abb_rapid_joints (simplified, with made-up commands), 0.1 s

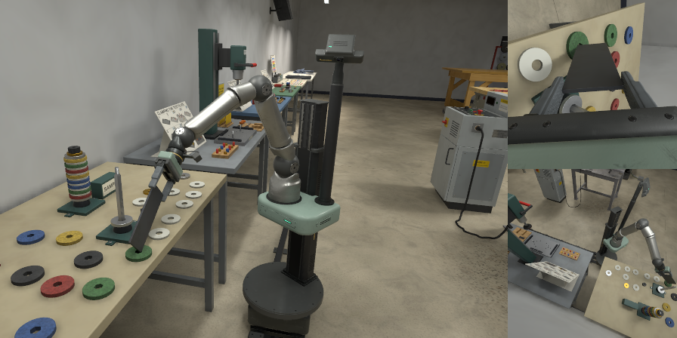R joints 6 21 -1 101 70 31 -1, 685 24 154, 69 39 -61, 53 30 79, 76. Torso joints 356. Base. Camera 1186 977 601, -66 -68 -33, -73 69 3
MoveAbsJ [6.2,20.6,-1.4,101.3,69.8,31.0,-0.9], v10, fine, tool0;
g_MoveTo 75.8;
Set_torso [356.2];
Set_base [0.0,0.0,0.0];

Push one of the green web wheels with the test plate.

MoveAbsJ [8.2,17.5,-0.8,106.0,72.5,31.6,-5.0], v200, fine, tool0;
g_MoveTo 65.3;
